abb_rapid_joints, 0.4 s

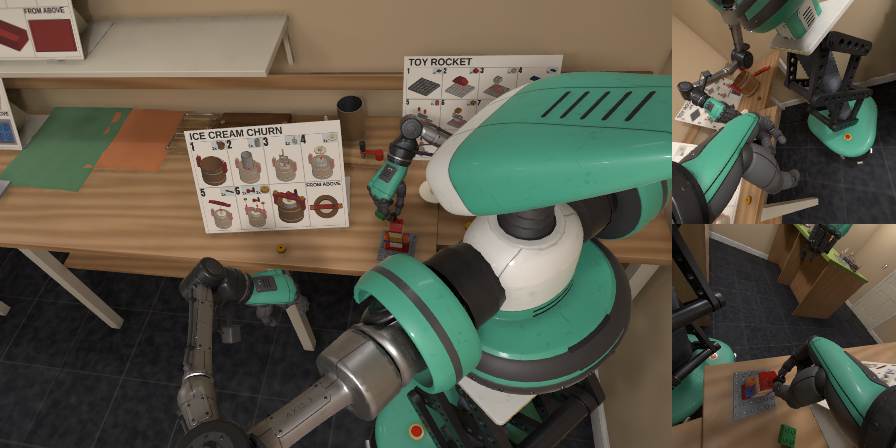R joints 32 22 -30 103 72 -97 -47, 387 -47 135, -14 0 -99, -11 99 2, 3, tips 16 34 124, 16 58 125, 7 45 63, -10 43 56, -22 42 51. L joints 48 104 -54 124 131 -75 -92, 275 316 222, 0 0 -100, 26 97 0, 29, tips 15 -16 124, 15 -77 125, 6 -43 74, -10 -40 66, -22 -39 59. Torso joints 304. Base. Camera -188 397 1076, 54 -27 -79, -58 -81 -12
T_ROB_R: MoveAbsJ [31.7,22.5,-30.4,102.7,71.6,-97.1,-47.2], vmax, fine, tool0;
T_ROB_R: g_MoveTo 3.3;
T_ROB_R: Set_thumb [15.6,33.6,124.0];
T_ROB_R: Set_index [15.6,58.3,125.2];
T_ROB_R: Set_middle [6.8,45.4,62.6];
T_ROB_R: Set_ring [-9.9,42.7,56.3];
T_ROB_R: Set_little [-21.9,42.1,51.0];
T_ROB_L: MoveAbsJ [48.0,103.6,-54.4,123.6,131.4,-74.8,-92.1], vmax, fine, tool0;
T_ROB_L: g_MoveTo 29.2;
T_ROB_L: Set_thumb [15.1,-15.9,124.2];
T_ROB_L: Set_index [14.8,-77.0,125.4];
T_ROB_L: Set_middle [6.4,-43.2,73.8];
T_ROB_L: Set_ring [-9.6,-39.9,65.8];
T_ROB_L: Set_little [-21.6,-39.3,59.3];
Set_torso [303.5];
Set_base [0.0,0.0,0.0];

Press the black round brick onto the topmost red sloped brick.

T_ROB_R: MoveAbsJ [31.6,22.6,-30.4,102.5,71.6,-97.0,-47.5], vmax, fine, tool0;
T_ROB_R: g_MoveTo 0.0;
T_ROB_R: Set_thumb [17.6,52.0,117.8];
T_ROB_R: Set_index [18.9,39.2,117.4];
T_ROB_R: Set_middle [6.7,45.4,62.5];
T_ROB_R: Set_ring [-10.0,42.5,56.0];
T_ROB_R: Set_little [-21.5,41.7,51.1];
T_ROB_L: MoveAbsJ [48.0,103.6,-54.4,123.5,131.4,-74.8,-92.1], vmax, fine, tool0;
T_ROB_L: g_MoveTo 29.6;
T_ROB_L: Set_thumb [15.0,-16.0,124.2];
T_ROB_L: Set_index [14.8,-76.9,125.4];
T_ROB_L: Set_middle [6.4,-44.1,73.2];
T_ROB_L: Set_ring [-9.7,-39.8,65.8];
T_ROB_L: Set_little [-21.3,-39.2,58.8];
